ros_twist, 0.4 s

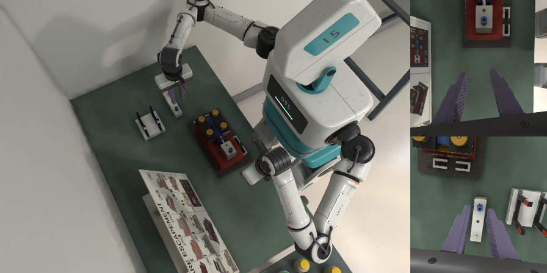R 403 -307 969, -1 0 -100, 100 -2 -1, 28. L 334 106 1034, 4 -27 -96, -99 -15 0, 40. Base. Camera 632 372 2118, -19 -38 -91, -88 48 -1

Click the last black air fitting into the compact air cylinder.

right_twist: {linear: {x: 0.012, y: -0.058, z: -0.171}, angular: {x: 0.01, y: -0.01, z: 0.00}}
right_gripper: {position: 0.028}
left_twist: {linear: {x: 0.000, y: 0.000, z: 0.000}, angular: {x: 0.00, y: 0.00, z: 0.00}}
left_gripper: {position: 0.040}
cmd_vel: {linear: {x: 0.000, y: 0.000}, angular: {z: 0.000}}
